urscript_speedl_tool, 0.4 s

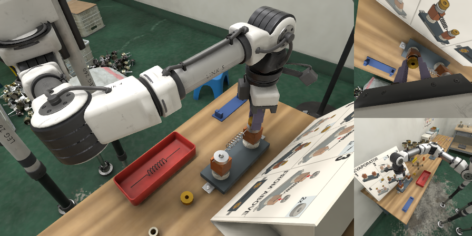R 144 423 407, 1 100 0, -6 0 -100, 27. Camera 527, -7 70 71, 99 10 0

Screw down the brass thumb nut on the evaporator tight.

speedl(in_tool([0.000, 0.001, 0.001, -0.01, 0.00, 2.01]), a=5)
rq_move(214)
